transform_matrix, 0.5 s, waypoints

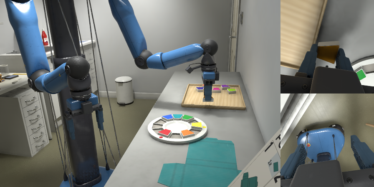R 438 -142 87, 0 0 -100, 0 -100 0, 94. L 462 443 76, 0 1 -100, 74 -68 -1, 40. Camera 1193 -393 474, -80 51 -32, 55 83 -6
right matrix: 1.000 -0.001 0.000 0.438 -0.001 -1.000 0.000 -0.142 0.000 0.000 -1.000 0.087; gripper: 0.094
left matrix: 0.678 0.735 -0.004 0.462 0.735 -0.678 0.006 0.443 0.002 -0.006 -1.000 0.076; gripper: 0.040

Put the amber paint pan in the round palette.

right matrix: 1.000 -0.001 0.000 0.438 -0.001 -1.000 0.001 -0.142 0.000 -0.001 -1.000 0.088
left matrix: 0.158 0.987 -0.003 0.533 0.987 -0.158 -0.001 0.323 -0.002 -0.003 -1.000 0.078; gripper: 0.034
